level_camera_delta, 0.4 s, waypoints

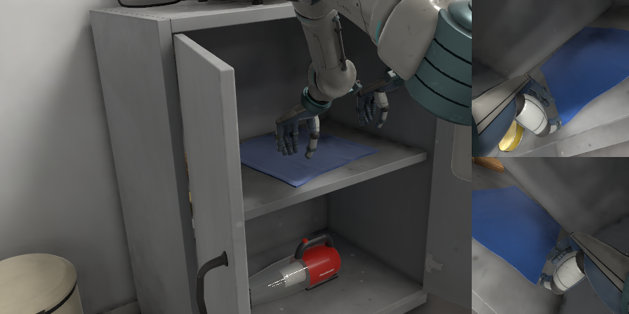R 331 407 1248, -1 100 0, -64 -1 77, 30, tips 15 25 122, 21 70 123, 4 70 123, -12 70 120, -28 73 107. L 124 406 1069, 0 100 0, 63 0 -78, 30, tips 15 -25 122, 21 -70 123, 4 -70 123, -12 -71 120, -27 -72 108. Camera 492, -2 36 93, 100 7 0

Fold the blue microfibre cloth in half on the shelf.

R500499500500500500499t500500500i500500500m500500499r500500500 L501499500500500501499t500500500i500500500m500499500l500500500
